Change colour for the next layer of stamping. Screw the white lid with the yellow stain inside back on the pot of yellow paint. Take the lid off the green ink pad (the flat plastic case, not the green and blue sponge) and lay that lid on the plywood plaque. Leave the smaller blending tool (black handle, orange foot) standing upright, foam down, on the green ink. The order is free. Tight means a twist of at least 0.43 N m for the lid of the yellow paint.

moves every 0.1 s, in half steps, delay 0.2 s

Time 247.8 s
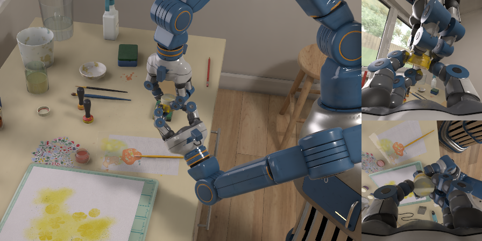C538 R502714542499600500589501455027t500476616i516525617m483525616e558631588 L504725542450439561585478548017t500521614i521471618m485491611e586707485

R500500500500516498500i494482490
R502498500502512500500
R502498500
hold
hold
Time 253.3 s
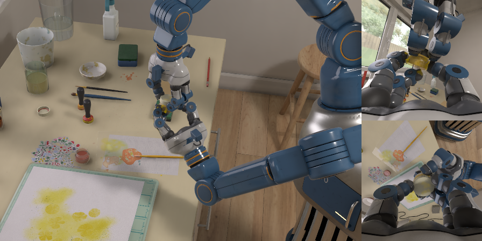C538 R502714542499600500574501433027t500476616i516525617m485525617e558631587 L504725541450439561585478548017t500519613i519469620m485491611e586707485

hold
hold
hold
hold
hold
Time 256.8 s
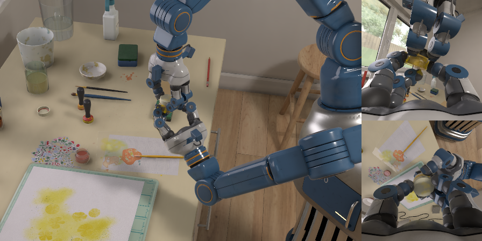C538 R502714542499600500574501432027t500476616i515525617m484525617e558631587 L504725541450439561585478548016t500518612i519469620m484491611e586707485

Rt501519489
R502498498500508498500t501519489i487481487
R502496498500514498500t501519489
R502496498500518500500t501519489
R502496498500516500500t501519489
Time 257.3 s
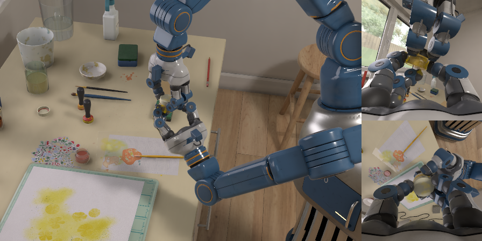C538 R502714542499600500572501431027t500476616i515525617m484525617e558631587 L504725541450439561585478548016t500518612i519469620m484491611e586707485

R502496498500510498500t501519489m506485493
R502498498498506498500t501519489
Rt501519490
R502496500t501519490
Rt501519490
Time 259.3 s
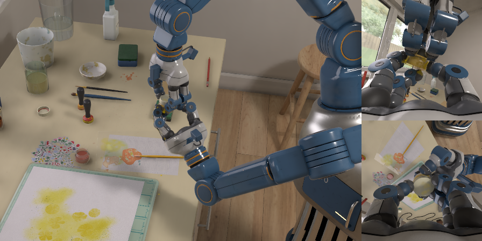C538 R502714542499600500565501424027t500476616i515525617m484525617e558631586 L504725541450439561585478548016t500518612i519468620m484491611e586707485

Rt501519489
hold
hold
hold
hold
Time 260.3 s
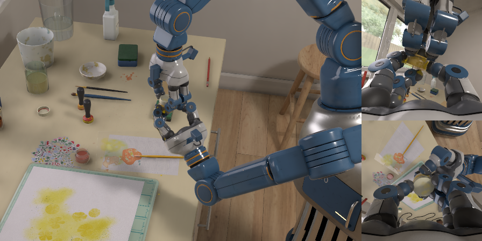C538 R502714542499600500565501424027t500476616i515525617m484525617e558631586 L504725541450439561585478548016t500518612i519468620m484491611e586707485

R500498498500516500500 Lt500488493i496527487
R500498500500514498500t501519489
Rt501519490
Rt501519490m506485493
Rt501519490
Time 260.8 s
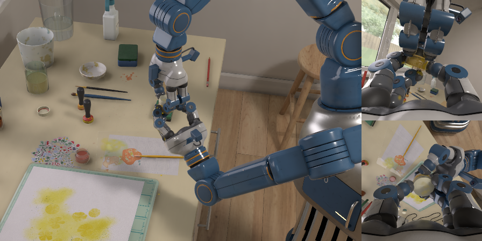C538 R501715541499600500558501418027t500476616i515525617m485525617e558631586 L504725541450439562585478548015t500517612i519468620m484491610e586707485

Rt501519489i487480486
Rt501519489
Rt501519489
Rt501519489
Rt501519490
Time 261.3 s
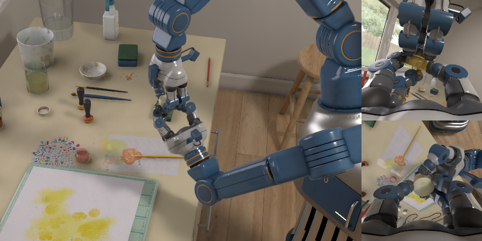C538 R501715542499600500557501418027t500476616i515525617m485525617e558631586 L504725541450439562585478548015t500517611i518468620m484491610e586707485

Rt501519490
Rt501519489
Rt501519489
Rt501519489
Rt501519489
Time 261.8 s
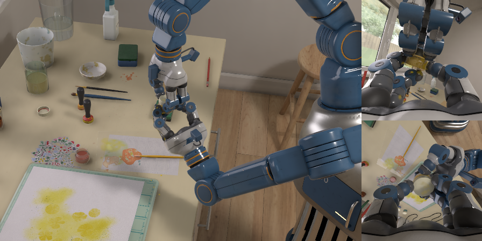C538 R501715542499600500557501418027t500476616i515525617m485525617e558631586 L504725541450439562585478548015t500517612i518468620m484491610e586707485

Rt501519489
Rt501519489
Rt501519489
Rt501519489
Rt501519489
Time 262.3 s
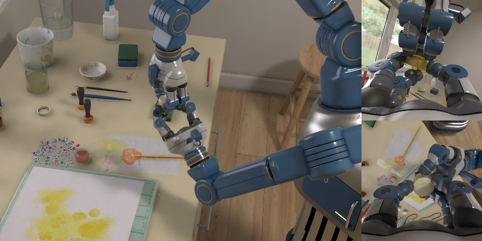C538 R501715542499600500557501418027t500476616i515525617m485525617e558631586 L504725541450439562585478548015t500517611i518468620m484491610e586707485

Rt501519489
Rt501519489
Rt501519489
Rt501519489
Rt501519489
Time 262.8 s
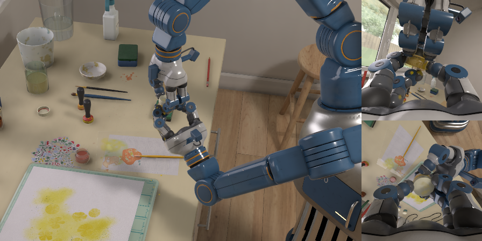C538 R501715542499600500557501418027t500476616i515525617m485525617e558631586 L504725541450439562585478548015t500517611i518468620m484491610e586707485

Rt501519489
Rt501519489
Rt501519489
Rt501519489
Rt501519489
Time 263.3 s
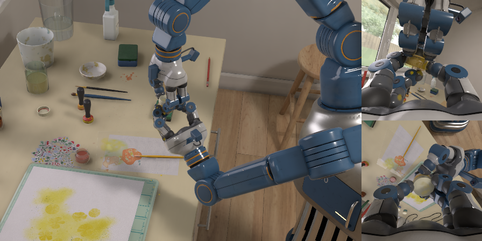C538 R501715542499600500557501418027t500476616i515525617m485525617e558631586 L504725541450439562585478548015t500517611i518468620m484491610e586707485

Rt501519489
Rt501519489
Rt501519489
Rt501519489
Rt501519489
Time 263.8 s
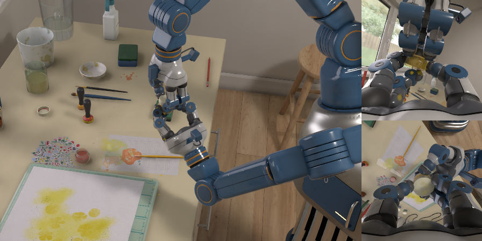C538 R501715542499600500557501418027t500476616i515525617m485525617e558631586 L504725541450439562585478548015t500517611i518468620m484491610e586707485

Rt501519489
R500496498498504500500t501519489
R500496498498510500500t501519489
R500496500500514500500t501519489
R500498500500516500500t501519490
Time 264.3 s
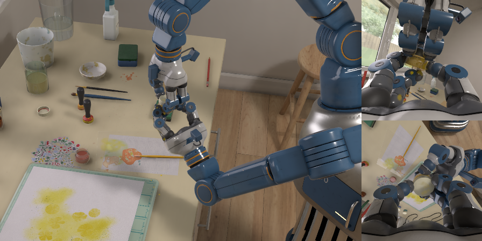C538 R501715541499600500557501418027t500476616i515525617m485525617e558631586 L504725541450439562585478548015t500517611i518468620m484491610e586707485

R500498500500516498500t501519490
Rt501519489
Rt501519489
Rt501519489 Lt500490495i498528487
Rt501519489
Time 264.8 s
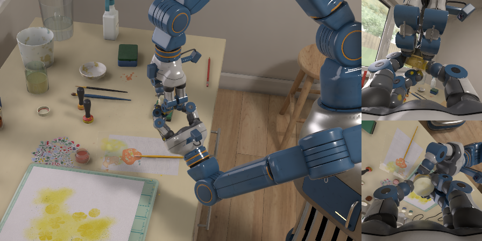C538 R501715542500600501549501413027t500476616i515525617m485525617e558631585 L504725541450439562585478548015t500517611i518467620m483492610e586707485

Rt501519489
Rt501519489
Rt501519489
Rt501519489
Rt501519489
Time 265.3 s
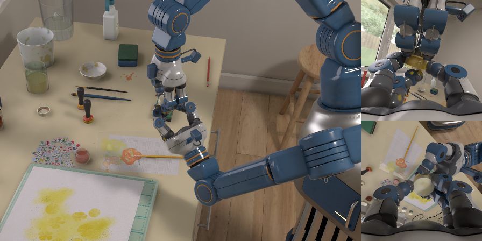C538 R501715542500600501549501413027t500476616i515525617m485525617e558631585 L504725541450439562585478548015t500517612i518467620m483492610e586707485

Rt501519489
Rt501519489 Li498527488m502499501
Rt501519489
Rt501519489
R502496498498504500500t501519489m505485493 Lt500491495
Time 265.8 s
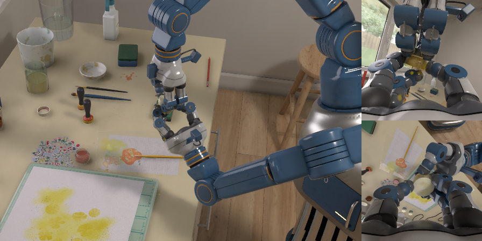C538 R501715542500600501549501413027t500476616i515525617m485525617e558631585 L504725541450439562585478548015t500517612i518467620m483492610e586707485

R502496500498510500500t501519489
R502496500498516500500t501519489
R500496500500518500500t501519489 Lt500491496m502498501
R500496500500518498500t501519490
Rt501519490
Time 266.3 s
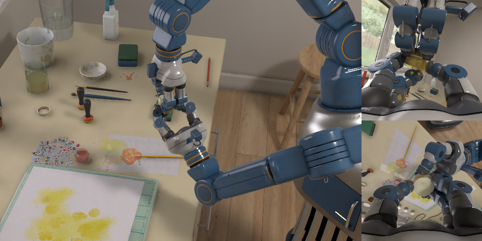C538 R501715542499600500544501410027t500476616i515525617m485525617e559631585 L504725541450439562585478548015t500516611i518467621m483491610e586707485

R500498500t501519489
R502498500500504500500t501519489
Rt501519489 Li497527488m501500501
Rt501519489
Rt501519489
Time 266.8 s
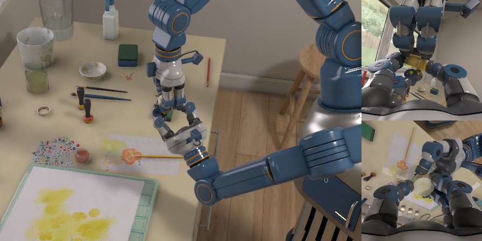C538 R501715542499600501538501407027t500475616i515525617m485525617e558631585 L504725541450439562585478548016t500516612i518467621m484490611e586707485

Rt501519489
Rt501519489 Li497526489
Rt501519489 Lt500492496m501499501
Rt501519489
Rt501519489
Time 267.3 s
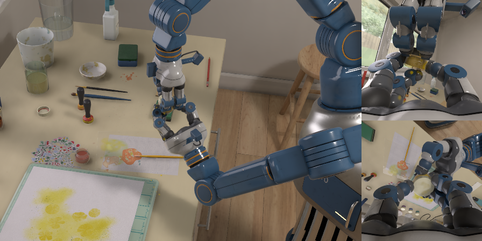C538 R501715542499600501537501407027t500475616i515525617m485525617e559631585 L504725541450439562585478548016t500517612i518467621m484491611e586707485

Rt501519489
Rt501519489
Rt501519489 Lm501498501
Rt501519489 Li498525490
Rt501519489 Lt500493497
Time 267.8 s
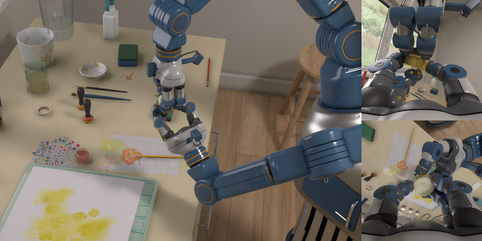C538 R501715542499600501537501407027t500475616i515525617m485525617e559631585 L504725541450439562585478548016t500517612i518466621m484491611e586707485

Rt501519489
Rt501519489
Rt501519489
Rt501519489
Rt501519489
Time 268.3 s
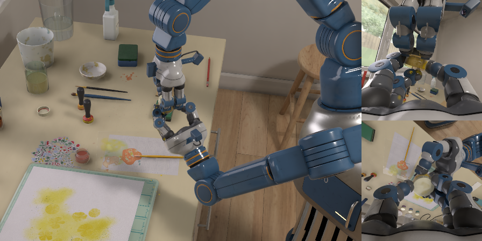C538 R501715542499600501537501407027t500475616i515525617m485525617e559631585 L504725541450439562585478548016t500517612i518466621m484490612e586707485

Rt501519489
Rt501519489
Rt501519489
Rt501519489
Rt501519489
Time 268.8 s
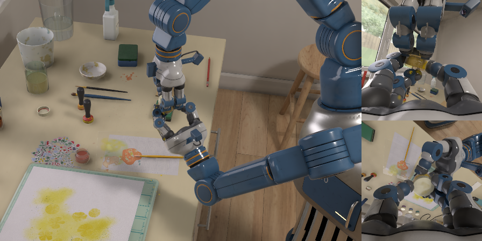C538 R501715542499600501537501407027t500475616i515525617m485525617e559631585 L504725541450439562585478548017t500517613i518466621m484490612e586707485

Rt501519489
Rt501519489
Rt502519489
Rt502519489
Rt502519489
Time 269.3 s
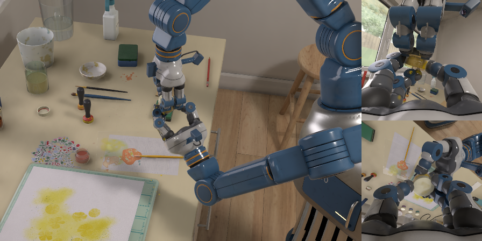C538 R501715542499600501537501407027t500475616i515525617m485525617e559631585 L504725541450439562585478548017t500517613i518466621m484490612e586707485

Rt502519489
Rt502519489
Rt502519489
Rt502519489
Rt502519489
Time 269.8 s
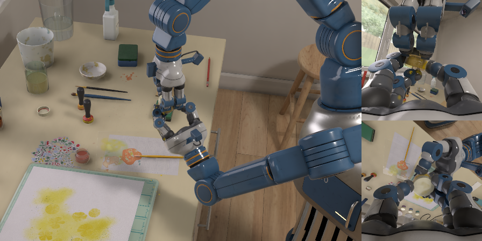C538 R501715542499600501537501407027t500475616i515525617m485525617e559631585 L504725541450439562585478548017t500517613i518466621m484490612e586707485

Rt502519489
Rt502519489
Rt502519489
Rt502519489 Lt500490495i498527489m501501500
Rt502519489 Lt500488492i498530486m501504498
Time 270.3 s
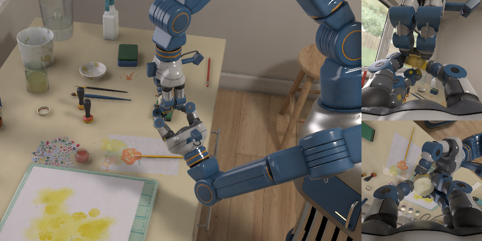C538 R501715542499600501537501407027t500475616i515525617m485525617e559631585 L504725541450439562585478548017t500517613i518466621m484490612e586707485

Rt502519489 Lt500487492
Rt502519489
Rt502519489 Li497531486
Rt502519489
Rt502519489
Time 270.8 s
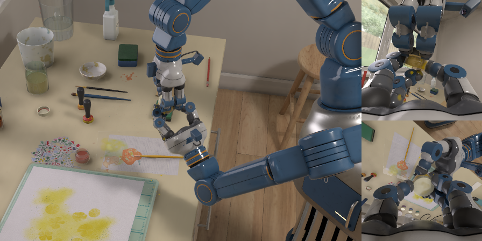C538 R501715542499600501537501407027t500476616i515525617m485525617e559631585 L504725541450439562585478548015t500516612i518466621m483491611e586707485

Rt502519489
Rt502519489
Rt502519489
Rt502519489
Rt502519489
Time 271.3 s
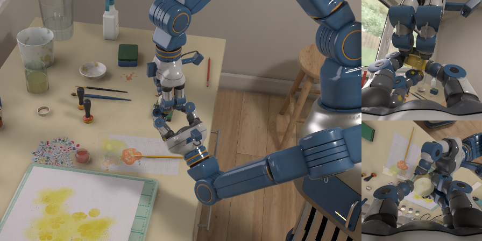C538 R501715542499600501537501407027t500475616i515525617m485525617e559631585 L504725541450439562585478548014t500515612i519466621m483493610e586707485

Rt502519489
Rt502519489
Rt502519489
Rt502519489
Rt502519489
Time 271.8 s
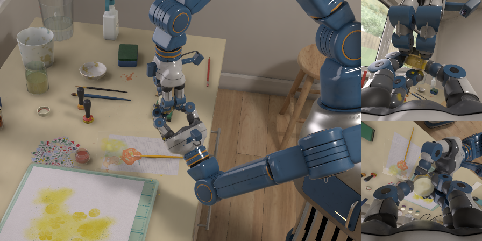C538 R501715542499600501537501407027t500475616i515525617m485525617e559631585 L504725541450439562585478548014t500515612i519466621m483493610e586707485

Rt502519489
Rt502519489
Rt502519489i486481486
Rt502519489
Rt502519489
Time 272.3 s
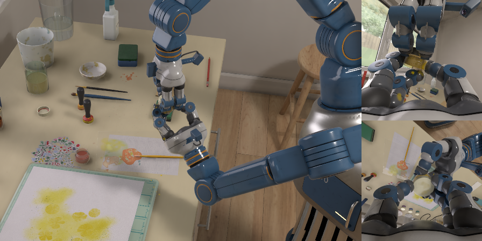C538 R501715542499600501537501407027t500475616i515525617m485525617e559631585 L504725541450439562585478548014t500515612i519466621m483493610e586707485

Rt502519490i486481487
Rt502519489
Rt502519489
Rt502519489
Rt502519489
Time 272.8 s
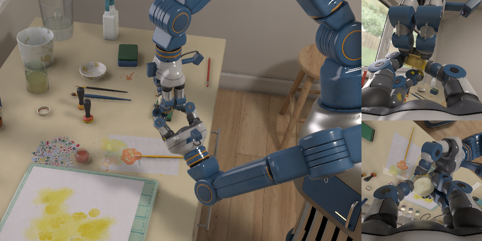C538 R501715542499600501537501407027t500475616i515525617m484525617e559631585 L504725541450439562585478548014t500515612i519466621m483493610e586707485

Rt502519489
Rt502519489
Rt502519489
Rt502519489
Rt502519489
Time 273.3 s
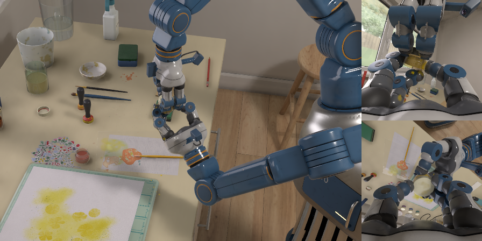C538 R501715542499600501537501407027t500476616i515525617m484525617e559631585 L504725541450439562585478548014t500515612i519466621m483493610e586707485

Rt502519489
Rt502519489
Rt502519489
Rt502519489
Rt502519489
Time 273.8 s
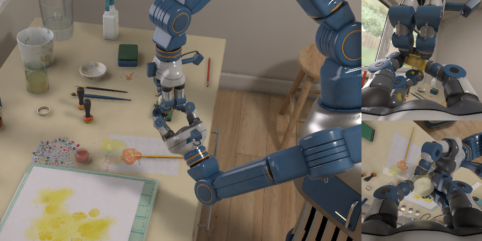C538 R501715542499600501537501407027t500475616i515525617m484525617e559631585 L504725541450439562585478548014t500515612i519466621m483493610e586707485

Rt502519489
Rt502519489
Rt502519489
Rt502519489
R500496500498506500500t502519489
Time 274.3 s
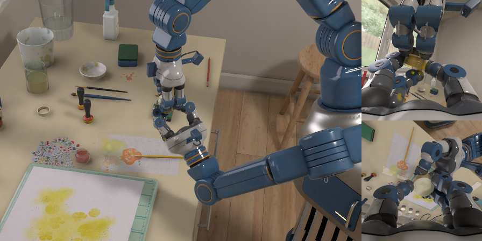C538 R501715542499600501537501407027t500476616i515525617m484525617e559631585 L504725541450439562585478548014t500515612i519466621m483493610e586707485

R500496500498512500500t502519489
R500496500500514498500t502519489
R500498500500516498500t502519489
R500498500500512500500t502519489
Rt502519489
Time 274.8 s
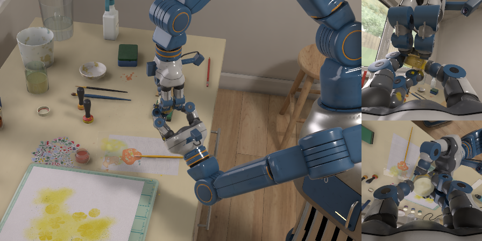C538 R501715542499600500532500405027t500475616i515525617m485525617e559630585 L504725541450439562585478548013t500515612i518466621m483493610e586707485

Rt502519489
Rt502519489
Rt502519489
Rt502519489
Rt502519489
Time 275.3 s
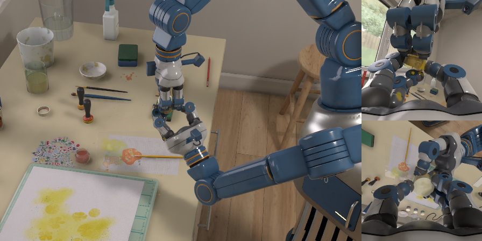C538 R501715542499600500528501404027t500475616i515525617m485525617e559630585 L504725541450439562585478548013t500515611i518465621m483493610e586707485

Rt502519489
Rt502519489 Li498533485
Rt502519489
Rt502519489
Rt502519489
